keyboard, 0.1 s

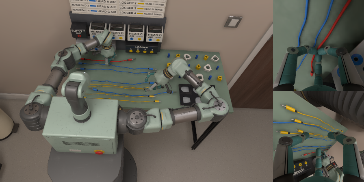R 124 1035 689, -55 84 2, -84 -55 3, 59, tips 0 -37 146, 32 19 147, -32 19 147. L -137 1149 966, 0 100 7, -80 -4 60, 1, tips 0 6 134, 10 -6 133, -7 -4 134. Base. Camera 2035, 4 85 53, 100 -5 0

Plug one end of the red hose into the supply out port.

R> s1 L> a1 r17 s8 i1 e4 x1
